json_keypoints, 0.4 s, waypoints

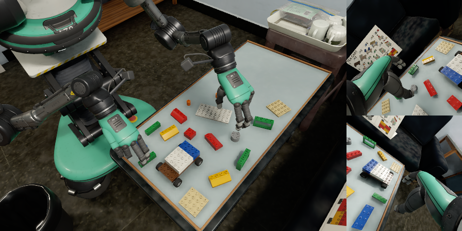R 461 -28 142, 0 0 -100, 100 3 0, 76, tips 15 2 125, 24 91 125, 6 93 125, -10 40 66, -22 39 60. L 578 237 171, 0 0 -100, -99 17 1, 78, tips 15 0 124, 23 -94 125, 6 -93 126, -10 -40 66, -22 -40 59. Camera 837 -145 699, -54 38 -76, 65 76 -8
{"right": {"points": [460.5, -27.9, 262.5, 412.8, -30.0, 142.4, 508.6, -26.8, 142.6], "thumb": [15.0, 1.6, 124.5], "index": [23.7, 91.5, 125.5], "middle": [5.9, 93.3, 125.2], "ring": [-10.2, 40.5, 66.3], "little": [-21.8, 38.8, 59.7]}, "left": {"points": [578.2, 236.8, 291.3, 529.2, 245.2, 171.6, 626.1, 228.8, 171.1], "thumb": [14.6, -0.3, 124.1], "index": [23.5, -93.7, 124.9], "middle": [6.1, -93.3, 125.6], "ring": [-9.8, -40.1, 65.8], "little": [-21.5, -39.5, 59.4]}}

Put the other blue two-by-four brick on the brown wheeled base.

{"right": {"points": [369.8, 22.0, 195.2, 323.1, 19.3, 75.2, 416.8, 24.8, 75.3], "thumb": [15.0, 2.6, 124.5], "index": [23.7, 92.1, 125.5], "middle": [5.9, 92.3, 125.2], "ring": [-10.2, 39.5, 66.3], "little": [-20.8, 38.8, 59.7]}, "left": {"points": [587.5, 261.9, 306.2, 539.1, 272.9, 186.5, 634.7, 251.5, 186.0], "thumb": [14.5, -0.4, 124.1], "index": [23.4, -93.6, 124.9], "middle": [6.1, -93.7, 125.8], "ring": [-9.8, -40.2, 65.8], "little": [-21.4, -38.8, 58.6]}}
